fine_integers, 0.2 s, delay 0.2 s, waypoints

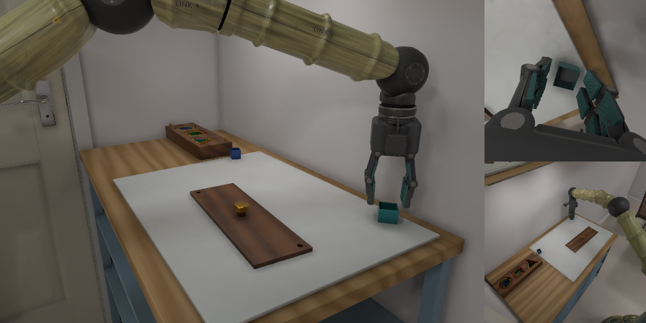R 667 -926 63, 0 -1 -100, 23 -97 1, 51. Base. Camera -42 -1012 358, 82 48 -32, 50 -87 -2
66741,-92587,6293,31128,3646,-9,5070,0,0,0

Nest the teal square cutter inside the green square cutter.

66741,-92587,5093,31215,3518,67,5072,-3,7,-1
